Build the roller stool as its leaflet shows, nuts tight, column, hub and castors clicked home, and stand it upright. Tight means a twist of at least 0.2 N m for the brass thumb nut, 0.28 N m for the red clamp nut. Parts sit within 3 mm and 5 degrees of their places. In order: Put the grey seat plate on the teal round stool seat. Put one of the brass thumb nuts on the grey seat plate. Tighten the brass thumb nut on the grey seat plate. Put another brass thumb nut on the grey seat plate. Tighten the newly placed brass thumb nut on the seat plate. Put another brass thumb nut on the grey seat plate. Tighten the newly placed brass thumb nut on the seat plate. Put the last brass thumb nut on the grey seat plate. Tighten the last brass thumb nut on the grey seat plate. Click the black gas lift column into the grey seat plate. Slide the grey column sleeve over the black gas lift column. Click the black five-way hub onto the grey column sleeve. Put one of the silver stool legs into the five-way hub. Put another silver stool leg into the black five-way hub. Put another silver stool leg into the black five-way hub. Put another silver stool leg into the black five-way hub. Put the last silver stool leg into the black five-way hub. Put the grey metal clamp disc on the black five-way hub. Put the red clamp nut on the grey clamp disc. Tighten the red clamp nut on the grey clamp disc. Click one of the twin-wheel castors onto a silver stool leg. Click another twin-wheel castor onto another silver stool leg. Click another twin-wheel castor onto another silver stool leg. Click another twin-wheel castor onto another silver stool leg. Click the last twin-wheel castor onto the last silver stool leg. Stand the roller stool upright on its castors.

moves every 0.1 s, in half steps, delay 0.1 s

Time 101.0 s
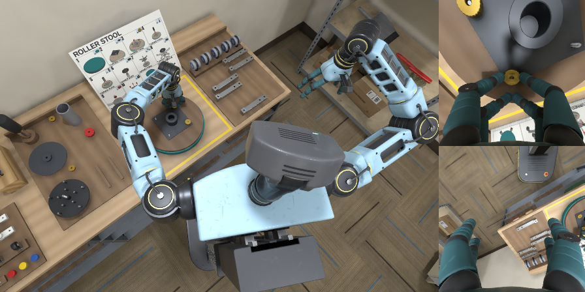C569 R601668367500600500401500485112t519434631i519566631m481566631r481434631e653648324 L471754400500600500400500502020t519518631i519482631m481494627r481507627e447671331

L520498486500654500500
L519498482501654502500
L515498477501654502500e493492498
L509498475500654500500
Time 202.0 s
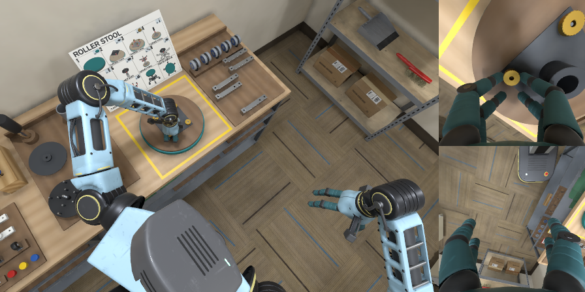C569 R596669268500600500414500552112t519434631i519566631m481566631r481434631e609648200 L471754358500600500512500599022t519519631i519480631m481484631r481517631e427640336

L487500479500642500500t500493497i500512496m500510496r500490496
L484500481500652500500t500490496i500515495m500512495r500487495
L481498484500654500500i500514495r500491496
L478498487500654500500t500490497i500515495m500506498r500494498
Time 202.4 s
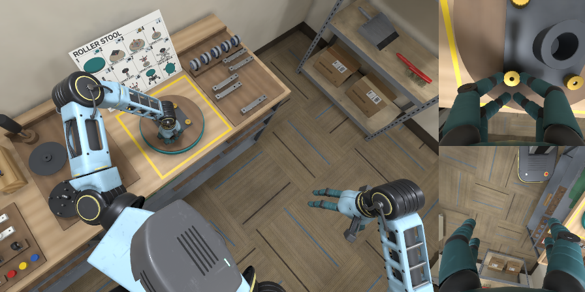C569 R596669268500600500414500552112t519434631i519566631m481566631r481434631e609648200 L470754355500600500579500561020t519518631i519482631m481493627r481508627e423641336

L476498492500654500500
L473498498500654500500
L474498504500656500500
L478498509500654500500
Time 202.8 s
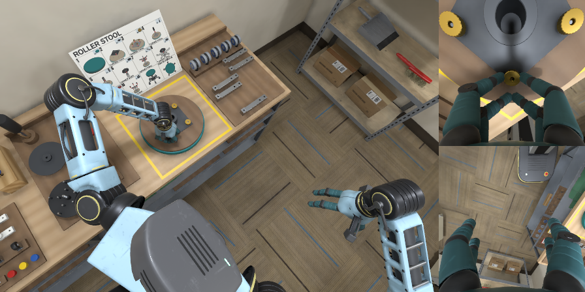C569 R596669268500600500414500552112t519434631i519566631m481566631r481434631e609648200 L466754354500600500597500476020t519518631i519482631m481494627r481507627e418642334

L480498514500654500500
L483498517500654500500
L488498520500656500500
L494498522500656500500e503506503
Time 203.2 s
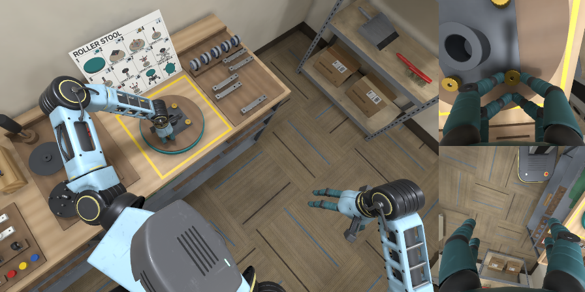C569 R596669268500600500414500552112t519434631i519566631m481566631r481434631e609648200 L463754357500600500542500409020t519518631i519482631m481494627r481507627e414644333

L497498520500638500500t500492498i500511497m500503499r500498499e510500504
L498498507502554499500t500497499i500504499m500501500r500499500
L497498493502460499500t500501500i500499500m500499500r500501500
L499498481500388500500t500503500i500497500m500497500r500503500
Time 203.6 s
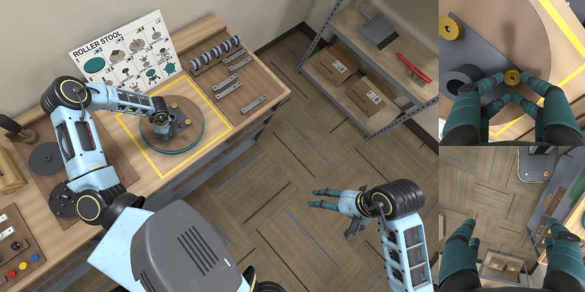C569 R596669268500600500414500552112t519434631i519566631m481566631r481434631e609648200 L462754359500600500483500401021t519519631i519481631m481494628r481507628e415644334

L502498478500358500500t500505500i500495500m500495500r500505500
L508500476500348500500
L513500480500346500500i500498499
L516500481500346500500t500499500m500492502r500507502
